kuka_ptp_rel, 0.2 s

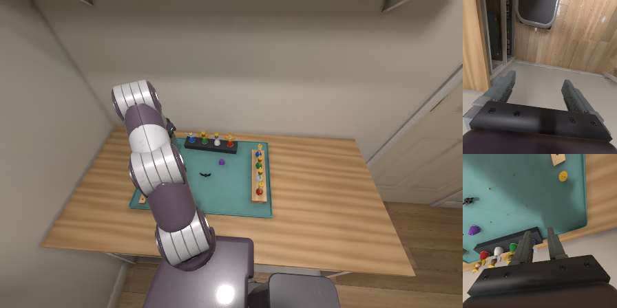R joints 62 41 16 79 -14 36 52, 273 -649 938, -5 -20 -98, 98 -22 -1, 31. L joints -16 3 28 95 0 54 16, 404 88 1074, 0 0 -100, 0 100 0, 94. Torso joints 727. Base. Head -86 52. Camera -53 -77 1596, 4 -61 -79, -100 -7 0

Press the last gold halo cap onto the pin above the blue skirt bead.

R: PTP_REL {A1 -4.08, A2 0.10, A3 0.70, A4 0.21, A5 -0.86, A6 -0.61, A7 3.55}
